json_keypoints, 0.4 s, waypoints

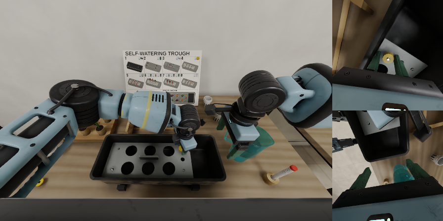R 350 -203 1042, 0 0 -100, 100 0 0, 99. L 394 -71 901, 0 0 -100, -95 -32 0, 37. Base. Head 0 46. Camera 137 0 1409, 70 0 -72, 0 -100 0
{"right": {"points": [349.9, -202.7, 1161.5, 290.5, -203.0, 1041.4, 410.0, -202.7, 1041.7]}, "left": {"points": [393.9, -71.8, 1020.8, 367.3, -80.4, 900.7, 421.2, -62.3, 900.9]}, "base": [0.0, 0.0, 0.000], "head": [-0.001, 0.799]}

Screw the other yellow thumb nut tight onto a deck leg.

{"right": {"points": [349.9, -202.9, 1161.4, 290.5, -203.1, 1041.3, 410.0, -202.9, 1041.6]}, "left": {"points": [393.7, -71.0, 1045.5, 368.1, -82.1, 925.4, 420.1, -58.9, 925.7]}, "base": [-0.1, -0.1, 0.000]}
